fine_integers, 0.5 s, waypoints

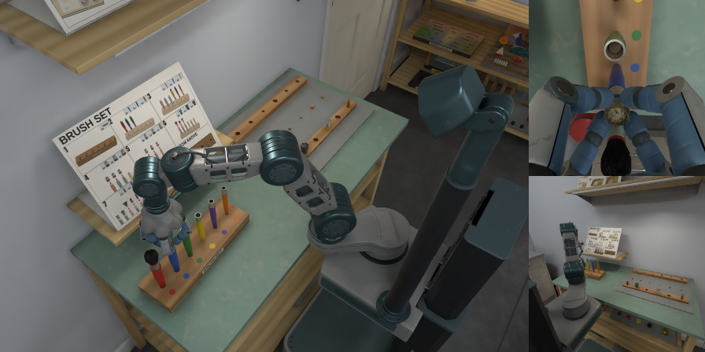R 493 411 194, 0 0 -100, -74 68 0, 19, tips 0 -18 155, 18 0 155, 0 20 156, -19 0 156. Base. Camera -86 751 1184, 39 -52 -76, -80 -60 0
49269,41102,19386,-12637,28711,8,1852,0,-1752,15534,1784,0,15544,0,2000,15614,-1947,0,15625,0,0,0

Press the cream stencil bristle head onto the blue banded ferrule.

49413,41067,19946,-12626,28735,-36,365,0,-456,14838,-312,0,14348,0,-395,14318,447,0,14231,32,5,-1
